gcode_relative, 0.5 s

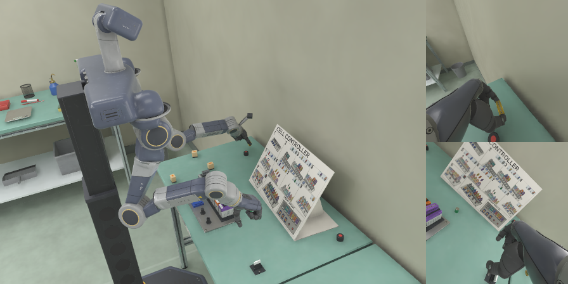R 329 -318 142, 0 0 -100, 100 8 0, 31, tips 15 15 124, 15 79 125, 6 43 74, -10 41 66, -21 39 60. L 654 318 55, 49 -8 -87, -17 -99 0, 16, tips 15 -24 124, 15 -67 125, 7 -44 64, -10 -41 58, -22 -41 52. Base. Camera -68 -1171 986, 29 82 -49, 92 -38 -9

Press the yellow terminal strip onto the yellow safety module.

T1 G91 G1 X-0.4 Y-0.2 Z0.1 A0.0 B0.0 C0.0 S31.5
T2 G91 G1 X-68.1 Y-75.3 Z52.6 A0.2 B0.0 C-17.9 S1.9
T2 M100 (ring) 0.1 -1.4 -1.2
T2 M100 (little) -0.6 -1.7 -1.6
